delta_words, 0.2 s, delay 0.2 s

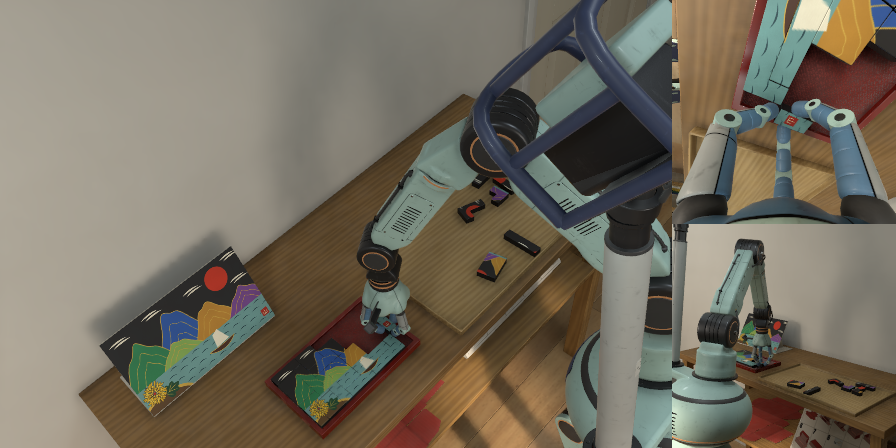R -45 1186 808, 0 100 -2, -62 2 78, 20, tips 0 -16 146, 17 9 146, -17 9 146. Base. Camera 1221, -10 73 68, 99 13 0

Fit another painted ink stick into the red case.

R right 2 near 4 close 15t500501499i496498498m504499499 B500500500
